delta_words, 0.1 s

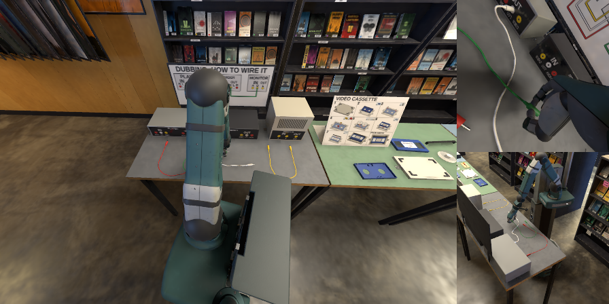R -21 725 565, 15 98 -12, -10 13 99, 2, tips 17 34 106, 19 56 108, 6 45 63. Base. Head -75 52. Camera 750, 0 78 62, 100 0 0

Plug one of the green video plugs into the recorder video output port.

R right 17 up 2 near 6 tipnear 3 ccw 5 tipright 3 close 2t501504498i500496498m500500500 E501500
